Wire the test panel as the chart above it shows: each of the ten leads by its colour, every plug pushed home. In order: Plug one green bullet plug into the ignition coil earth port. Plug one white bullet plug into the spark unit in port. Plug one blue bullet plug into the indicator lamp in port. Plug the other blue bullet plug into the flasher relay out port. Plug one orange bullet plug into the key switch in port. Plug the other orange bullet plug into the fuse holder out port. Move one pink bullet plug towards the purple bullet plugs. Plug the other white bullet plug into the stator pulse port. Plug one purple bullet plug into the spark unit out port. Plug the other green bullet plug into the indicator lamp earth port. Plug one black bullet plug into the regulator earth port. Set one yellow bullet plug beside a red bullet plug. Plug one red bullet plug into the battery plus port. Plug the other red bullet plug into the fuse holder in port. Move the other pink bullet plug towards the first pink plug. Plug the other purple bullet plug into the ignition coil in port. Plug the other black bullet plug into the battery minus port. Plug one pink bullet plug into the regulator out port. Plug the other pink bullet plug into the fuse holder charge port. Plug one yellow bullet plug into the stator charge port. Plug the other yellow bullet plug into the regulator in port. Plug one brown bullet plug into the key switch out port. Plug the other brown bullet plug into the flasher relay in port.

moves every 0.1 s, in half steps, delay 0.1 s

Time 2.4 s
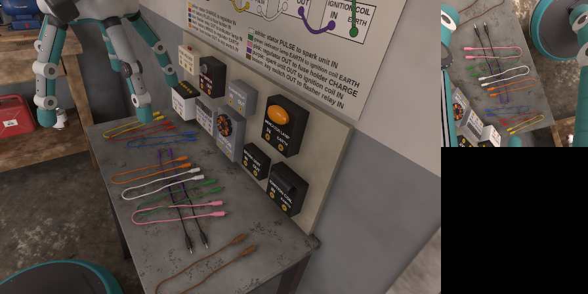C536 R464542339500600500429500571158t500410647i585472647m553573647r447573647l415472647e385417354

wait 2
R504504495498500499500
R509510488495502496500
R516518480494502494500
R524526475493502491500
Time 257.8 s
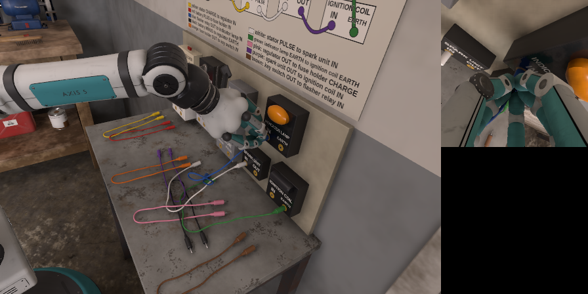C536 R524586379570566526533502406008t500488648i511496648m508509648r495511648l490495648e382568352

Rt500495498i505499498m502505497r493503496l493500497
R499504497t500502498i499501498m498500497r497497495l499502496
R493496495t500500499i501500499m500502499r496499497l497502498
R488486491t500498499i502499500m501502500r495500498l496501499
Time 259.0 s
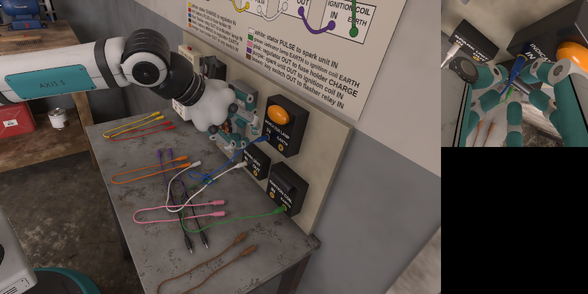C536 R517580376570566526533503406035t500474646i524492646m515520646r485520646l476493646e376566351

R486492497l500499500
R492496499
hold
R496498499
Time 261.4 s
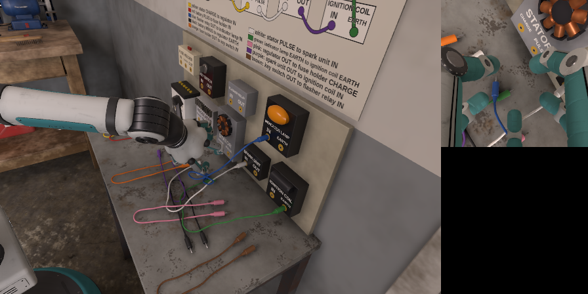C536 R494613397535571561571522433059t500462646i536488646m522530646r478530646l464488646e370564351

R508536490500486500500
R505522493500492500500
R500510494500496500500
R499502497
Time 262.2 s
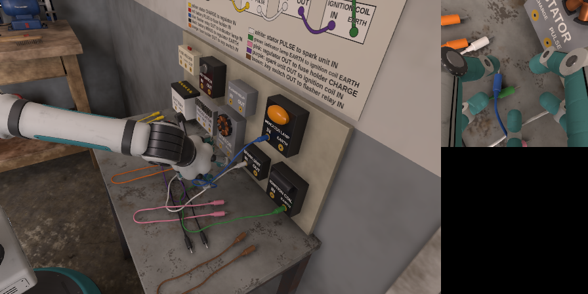C536 R496621395529571564577522440059t500462646i536488646m522530646r478530646l464488646e376566350

R498502499496492501500t500507500i494502500m496495500r504495500l506502500
R500506500495490502500t500509500i491503500m495492500r506492500l509503500
R499508502493486502500t500510500i490504500m494491500r506491500l510503500
R499508502493484502500t500511500i489504500m493491500r507491500l511504500
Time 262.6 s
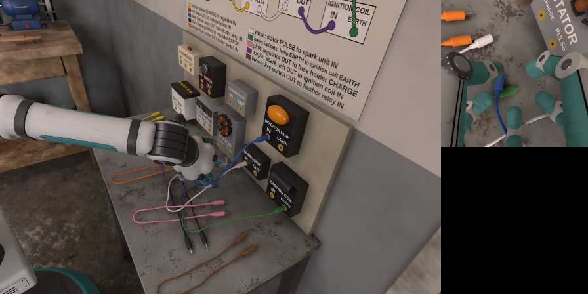C536 R496622395525573564581521445045t500470646i530490646m518525646r482525647l470490646e379567350

R500508500493484502500t500501499i498501499m499498499r501498499l502501499
R498510499493484502500t500505498i493502497m496494497r505494497l507502497
R497510503492484504500t500502500i498500500m499498500r501498500l502501500
R499508504492484504500r502498501
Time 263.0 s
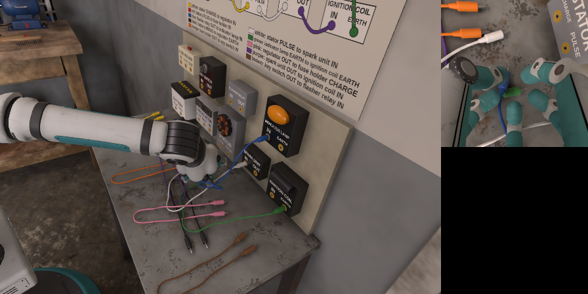C536 R496625395516577562587519454029t500477645i522493645m513518645r487518645l478493645e384569351

R499508504493486502500t500501502i499500502m499499502l501500502
R497510501496490501500t500501500i499501500m499499500r501499500l501500500
R497512501498494499500t500505498i493502497m495494497r504494497l507502497
R498512499t500501500i499500500m499500500r500499500l501500500
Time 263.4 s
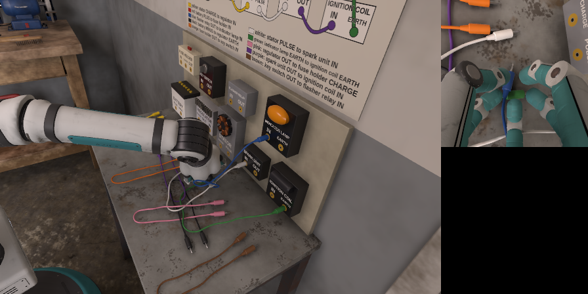C536 R495628396509580559590518461025t500479646i521493646m512517646r488517646l479493646e388571352

R498508499i500500501r499501501l500500501
Rt500498501
Rm501501501
hold
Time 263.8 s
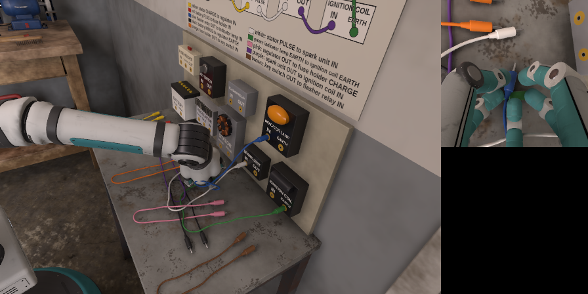C536 R495629396509580559591518462024t500480647i520493647m511517646r488516646l480493647e389571352

hold
R499498496500496500500
R502498490502494501500
R503500486502490501500
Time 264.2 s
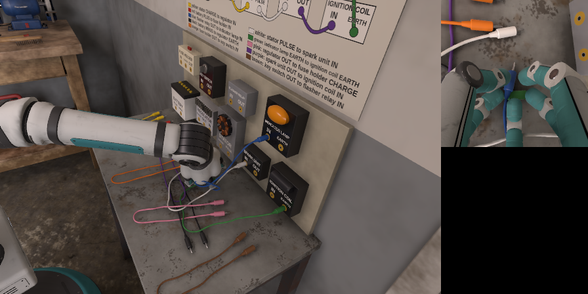C536 R496629396508580560591518464025t500480647i520493647m512517647r488516647l480493647e389572352

R502502484502488501500
R501504485502488501500
R503504486503490499500
R501506492501494498500
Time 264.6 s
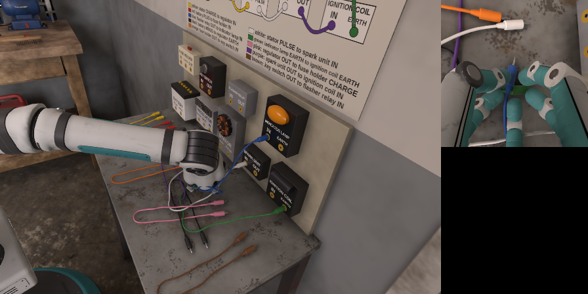C536 R496630393502579561594519472025t500480647i520493647m512517647r488516647l480493647e393574351

R499508496500498500500
R498508499
hold
R498500499
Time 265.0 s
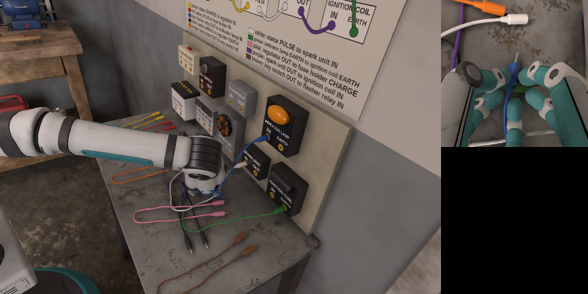C536 R497632392502579561594519473025t500480647i520493647m512517647r488516647l480493647e394575350

Rr499501500
hold
hold
hold
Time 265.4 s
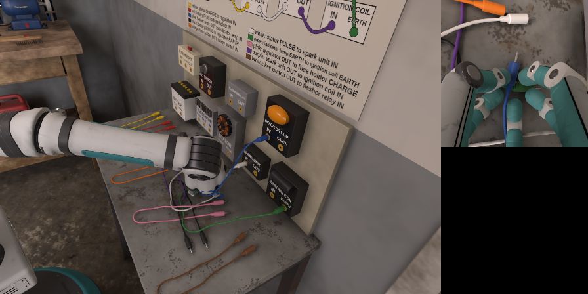C536 R497632392502579561594519473025t500480647i520493647m512517647r488517646l480493647e394575350

R498500499t500502500i498501500m499498500r500499500l502501500
Rt500505500i495502500m497495500r502496500l505502500
R498500499t500505500l505502500
Rt500505500i495502500m496495499r503496500l505502500
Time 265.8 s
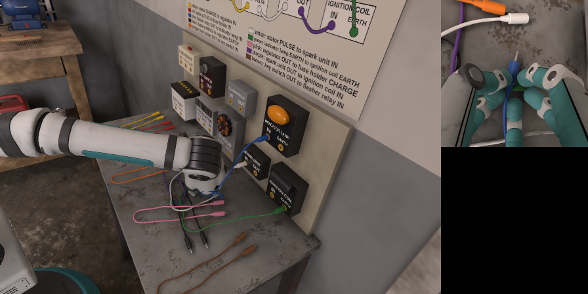C536 R497633392502579561594519473020t500483647i517495647m510514647r489515646l483494647e394575350

Rt500505500i495502500m496495500r503496500l506502500
Rt500505500i495502500m497495500r503496500l506502500
Rt500505500i494502500m497495500r503496500l506502499
Rt500505500i494502500m496494501r503495500l508503500
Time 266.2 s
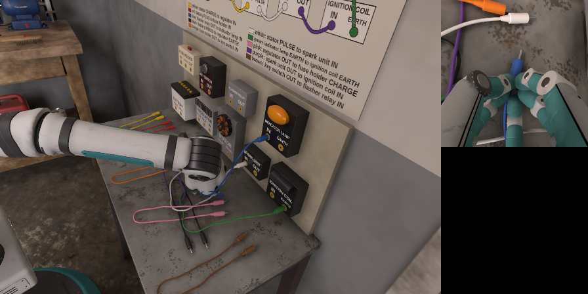C536 R497633392502579561594519473009t500488647i512496647m507510648r492512647l488495648e394575350

Rt500506499i492502501m495493501r504494499l509504501
Rt500507499i491503500m494492499r505492500l510504499
Rt500508499i489503498m494491497r506491500l511504497
Rt500510499r507489498
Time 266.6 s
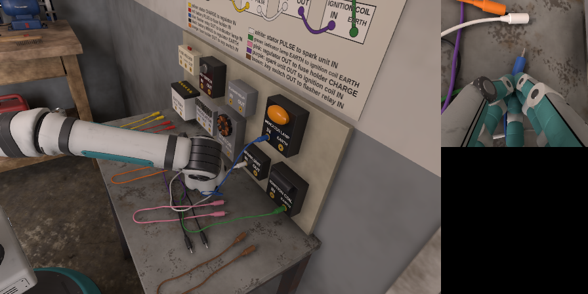C536 R497633392502579561594519473006t500490649i510497652m505508652r493511651l491497652e394575350

Rt500510497
Rt500511495i489504495m494492496r507490495l511504495
Rt500514492i483506492m491488493r511486492l517505492
Rm491487493
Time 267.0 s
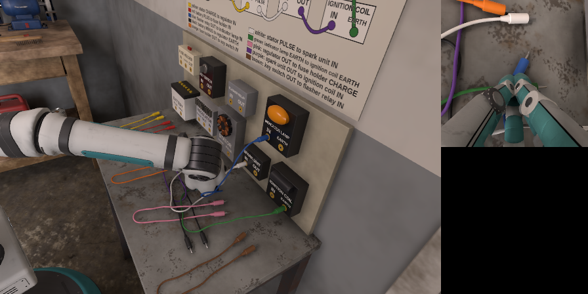C536 R497633392502579561594519473002t500492651i510497652m505507651r493508652l490497652e394575350

Rl517505492
hold
hold
hold
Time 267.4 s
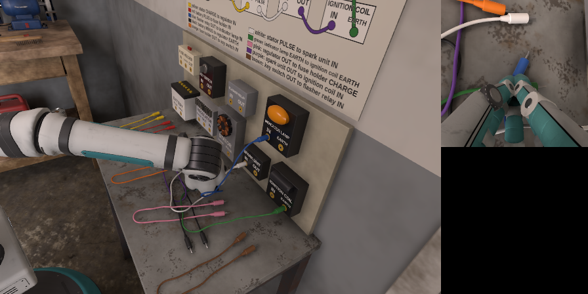C536 R497633392502579561594519473002t500492650i509497651m505507651r494508652l491498651e394575350

hold
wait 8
R497496501502500501500
R497494501506502500500
R498490499509504499500
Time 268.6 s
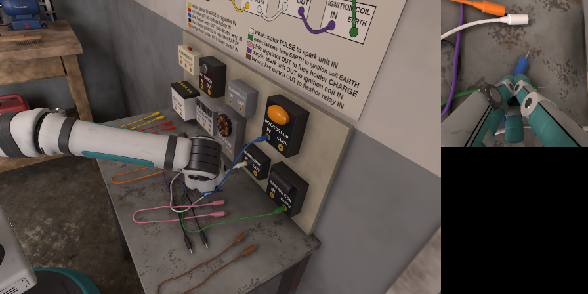C536 R497632392501578562594520473002t500492650i509497651m504507651r494508652l491498651e394575350

R498486499511504500500
R498486499511504500500
R498490499511504500500
R498490499509502499500
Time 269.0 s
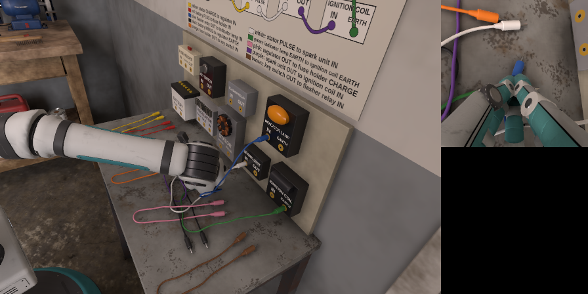C536 R497630392504573568593521472002t500492650i509497651m504507651r494508652l491498651e393574349

R497492501505502498500
hold
R498498499502500501500
hold
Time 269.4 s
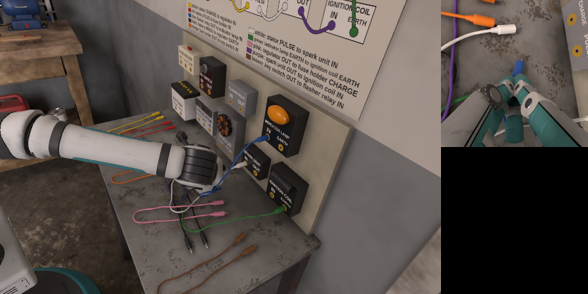C536 R497629393505571570593522471002t500492650i509497651m504507651r494508652l491498651e392573349

R498498499
hold
hold
hold
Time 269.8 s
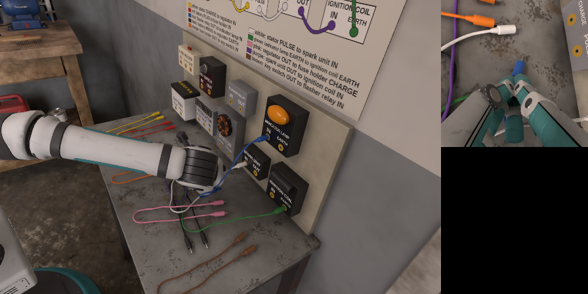C536 R497629393505570571593522472002t500492650i509497651m504507651r494508652l491498651e392574349

hold
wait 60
R497496501500502500500
R496494505
R494490511500504500500
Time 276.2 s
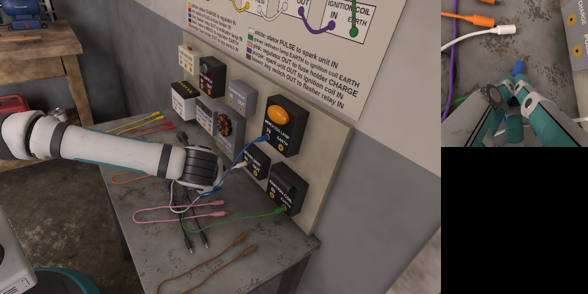C536 R497629393505570571593522471002t500492650i509497651m504507651r494508652l491498651e392573349

R495488513500506500500
R495490515501506498500
R496492516501504498500
R496496516500502500500
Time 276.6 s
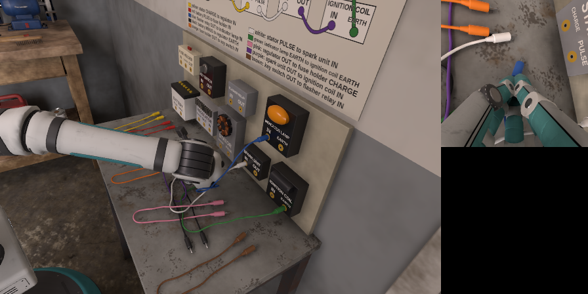C536 R496627396508570571592522468002t500492650i509497651m505507651r494508652l491498651e390572350

R496500516
R496502518
R496502516
R496506511
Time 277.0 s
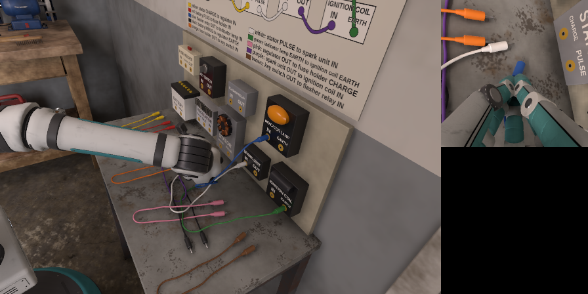C536 R496628400508571570592522467002t500492650i509497651m505507651r494508652l491498651e389572351

R495510507
R498512506
R499510504
R497508503
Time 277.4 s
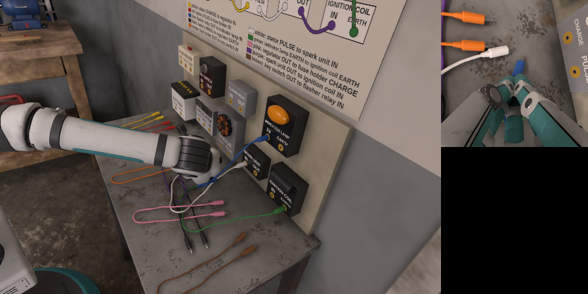C536 R495630402508571570592522467002t500492650i509497651m505507651r494508652l491498651e389572351

R497506501
hold
hold
hold
